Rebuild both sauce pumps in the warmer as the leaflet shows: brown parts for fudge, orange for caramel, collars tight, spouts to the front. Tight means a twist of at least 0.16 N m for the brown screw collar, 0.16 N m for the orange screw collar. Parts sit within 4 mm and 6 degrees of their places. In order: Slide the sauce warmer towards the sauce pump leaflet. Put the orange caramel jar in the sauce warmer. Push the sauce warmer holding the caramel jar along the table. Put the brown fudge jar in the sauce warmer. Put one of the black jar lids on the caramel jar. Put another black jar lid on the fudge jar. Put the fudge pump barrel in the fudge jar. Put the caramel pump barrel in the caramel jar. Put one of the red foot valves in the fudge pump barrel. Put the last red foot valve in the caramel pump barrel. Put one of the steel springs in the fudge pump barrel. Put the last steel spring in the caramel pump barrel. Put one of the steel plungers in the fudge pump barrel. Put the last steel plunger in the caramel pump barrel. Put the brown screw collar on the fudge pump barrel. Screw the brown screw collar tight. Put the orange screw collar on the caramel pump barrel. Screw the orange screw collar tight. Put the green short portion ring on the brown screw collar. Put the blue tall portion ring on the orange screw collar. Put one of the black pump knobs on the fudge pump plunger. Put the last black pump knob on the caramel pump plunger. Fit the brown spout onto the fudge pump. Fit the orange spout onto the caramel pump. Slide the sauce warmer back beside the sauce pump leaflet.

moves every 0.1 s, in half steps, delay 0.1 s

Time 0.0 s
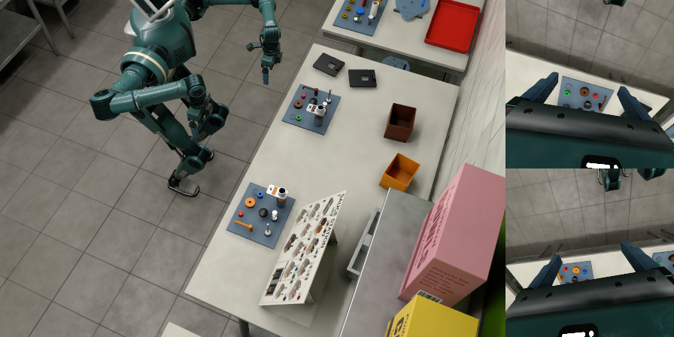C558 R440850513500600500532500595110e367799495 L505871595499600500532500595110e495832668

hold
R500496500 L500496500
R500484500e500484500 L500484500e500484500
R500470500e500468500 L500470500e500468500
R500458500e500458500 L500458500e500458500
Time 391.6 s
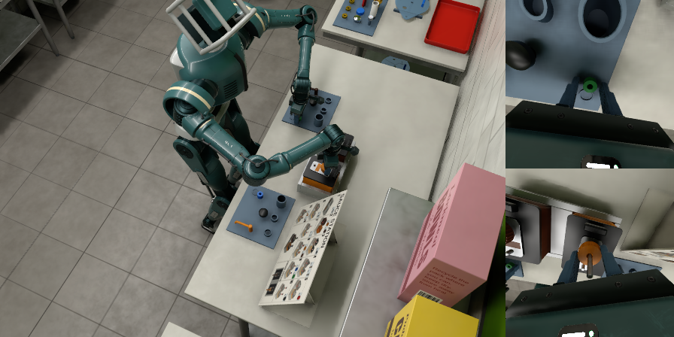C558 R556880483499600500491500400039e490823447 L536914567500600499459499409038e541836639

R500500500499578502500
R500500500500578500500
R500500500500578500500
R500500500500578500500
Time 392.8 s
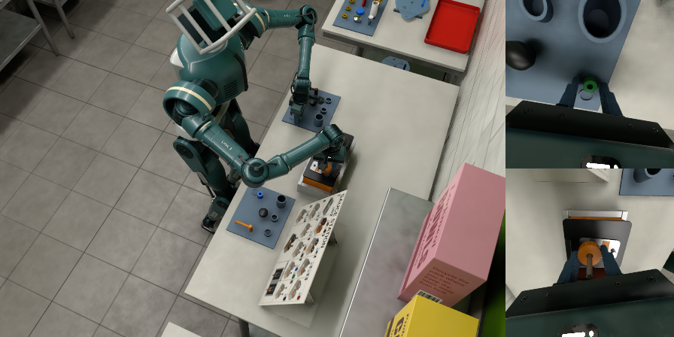C558 R556880483501600501405500530039e489828447 L536914567500600499459499409038e541836639

R500500500500562500500
R500500500500530500500
hold
hold
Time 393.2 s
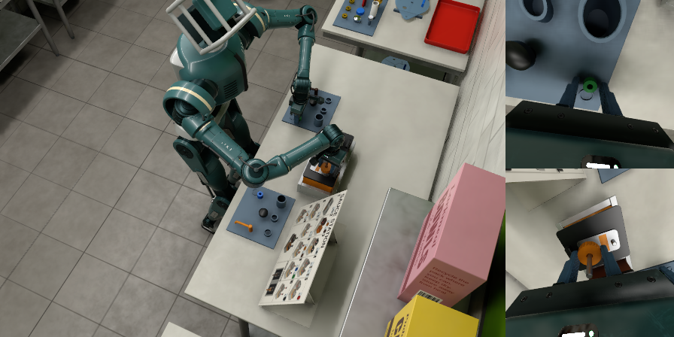C558 R556880483501600501417500556039e489829448 L536914567500600499459499409038e541836639

R500500500500500500521
hold
hold
hold
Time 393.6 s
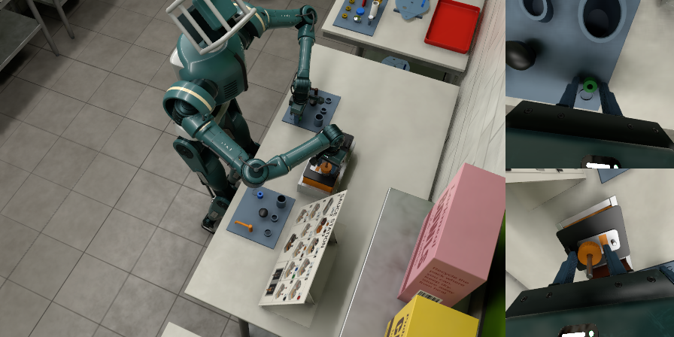C558 R556880483501600501417500556058e489829448 L536914567500600499459499409038e541836639

hold
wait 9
R500500500500500500495
hold
R500500500500500500495
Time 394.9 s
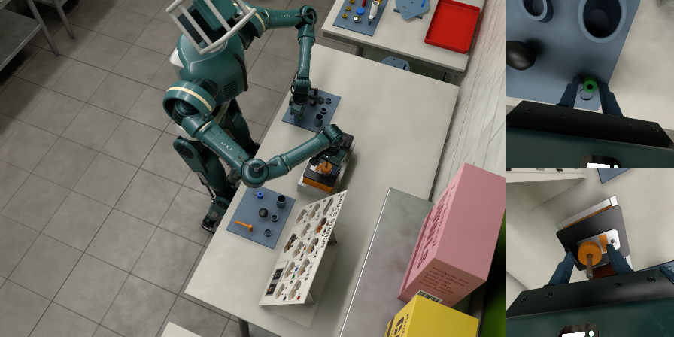C558 R556880483501600501417500556055e489829448 L536914567500600499459499409038e541836639

R500500500500500500495
R500500500500500500495
R500500500500500500495
R500500500500500500495
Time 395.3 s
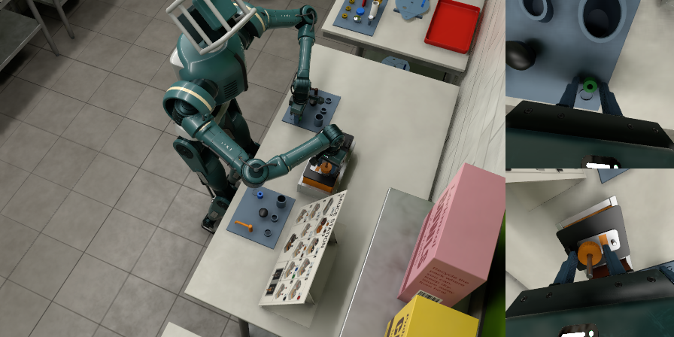C558 R556880483501600501417500556045e489829448 L536914567500600499459499409038e541836639

R500500500500500500495
R500500500500500500495
R500500500500500500495
hold
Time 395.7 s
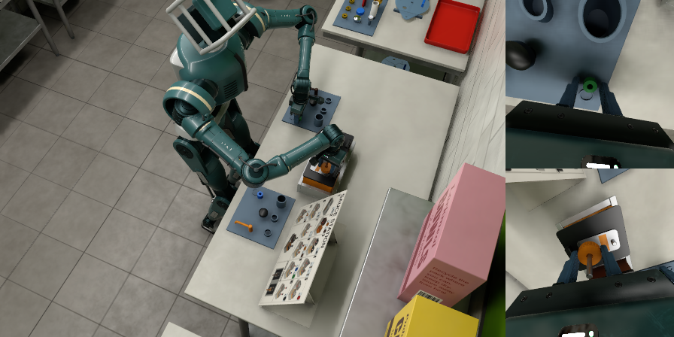C558 R556880483501600501417500556039e489829448 L536914567500600499459499409038e541836639

R500500500500500500495
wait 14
R500500500500500500521
hold
hold
hold
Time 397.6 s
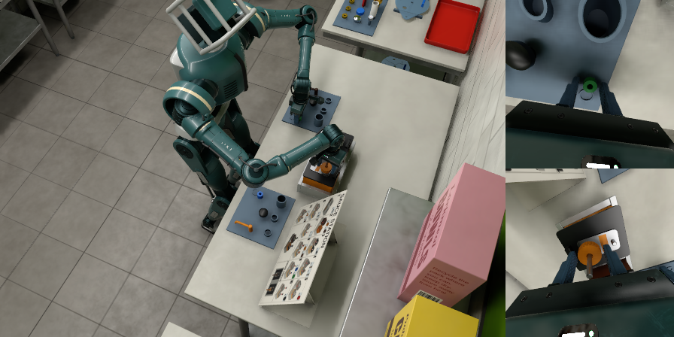C558 R556880483501600501417500556059e489829448 L536914567500600499459499409038e541836639

hold
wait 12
R500500500500486500500
R500500500500462500500
R500500500500444500500
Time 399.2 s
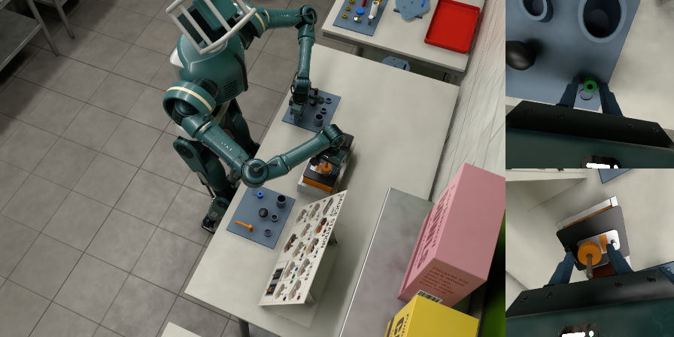C558 R556880483501600501413500549060e489828448 L536914567500600499459499409038e541836639

R500500500498440499500
R500500500498440499500
R500500500500438500500
R501500498500440500500
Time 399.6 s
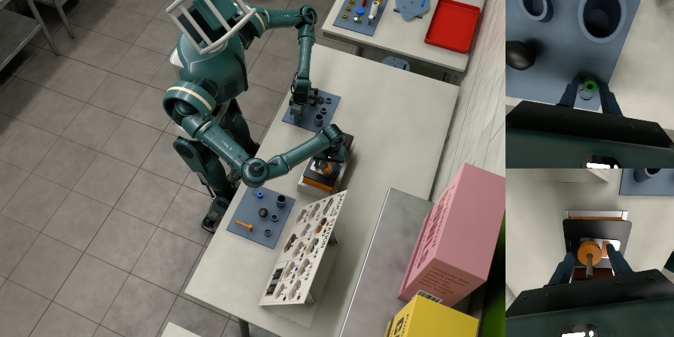C558 R556880483501600501400501505060e490827447 L536914567500600499459499409038e541836639

R501500498500440500500
R500500500500440500500
R499500502500440500500
R499500502498440499500
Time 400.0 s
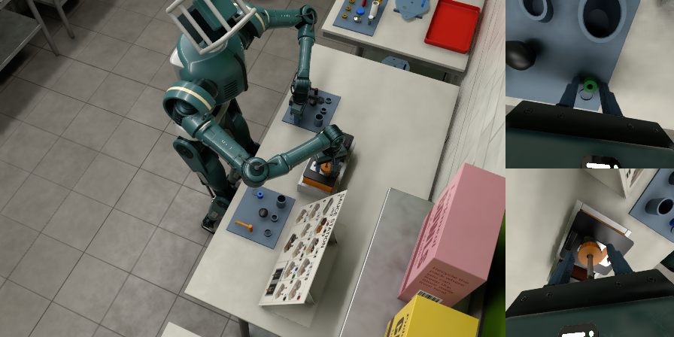C558 R556880483500600501408501460060e490826447 L536914567500600499459499409038e541836639

R500500500498440499500
R500500500500438500500
R500500500500438500500
R500500500500440500500
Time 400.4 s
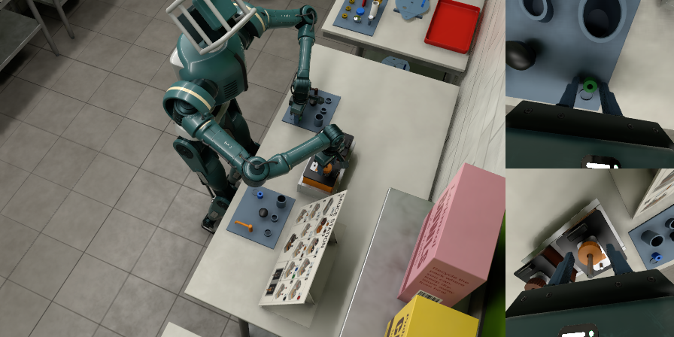C558 R556880483500600501437500423060e490824447 L536914567500600499459499409038e541836639

R500498500500440500500
R500498500500440500500
R501500498500440500500
R501502498500440500500
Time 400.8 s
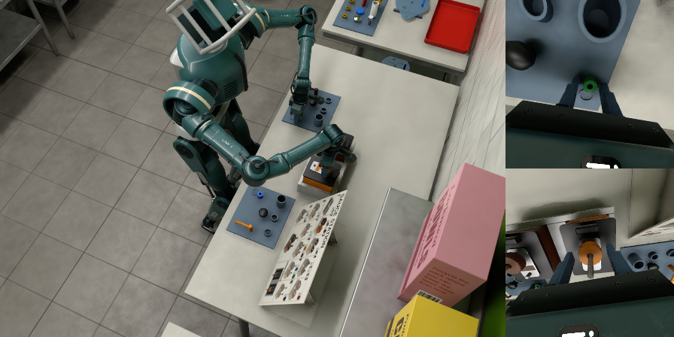C558 R557880483500600500478500403060e490823447 L536914567500600499459499409038e541836639

R500500500499438497500
R499500502499440497500
R500500500500440500500
R500500500499440502500
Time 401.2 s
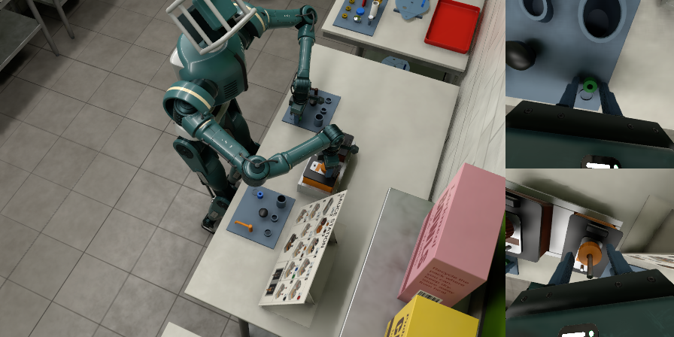C558 R556880483501600500524500403060e490822446 L536914567500600499459499409038e541836639

R500500500500438500500
R500500500500440500500
R500500500498440499500
R500500500498440499500
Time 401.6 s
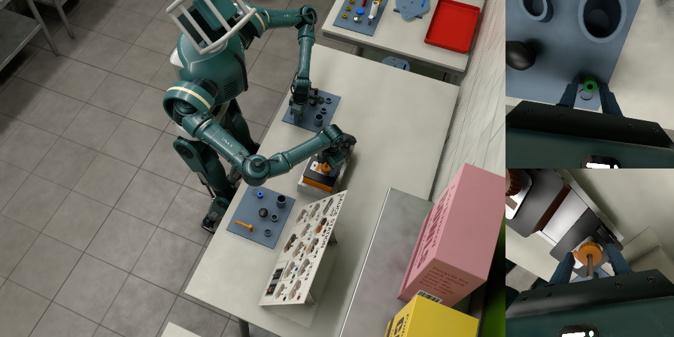C558 R556880483500600500565500424060e491821446 L536914567500600499459499409038e541836639

R500500500500454500500
R500500500500478500500
hold
hold
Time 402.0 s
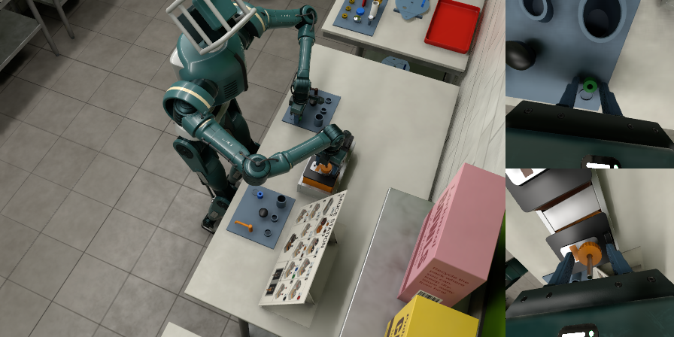C558 R556880483501600500583499444060e491821446 L536914567500600499459499409038e541836639

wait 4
R500500500500500500495
hold
hold
R500500500500500500495
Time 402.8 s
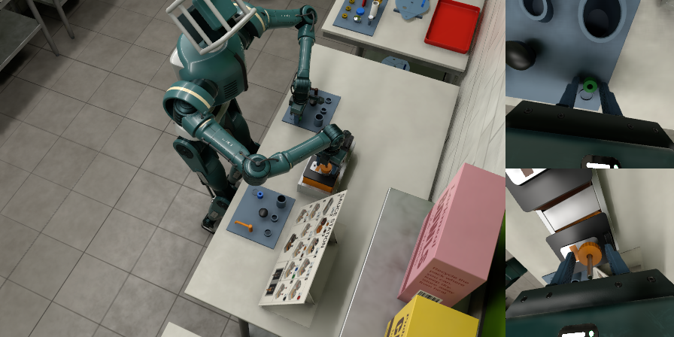C558 R556880483501600500583499444055e491821446 L536914567500600499459499409038e541836639

hold
R500500500500500500495
hold
R500500500500500500495
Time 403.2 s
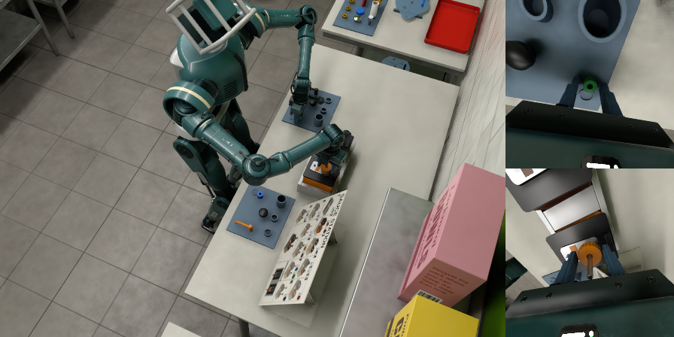C558 R556880483501600500583499444045e491821446 L536914567500600499459499409038e541836639

hold
R500500500500500500495
hold
R500500500500500500495
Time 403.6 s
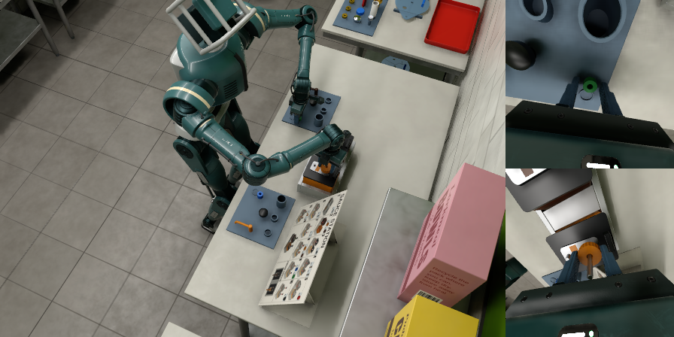C558 R557880483501600500583499444039e491821446 L536914567500600499459499409038e541836639

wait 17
R500500500502506501500
R500500500502518501500
R500500500500528500500
R499500502500532500500
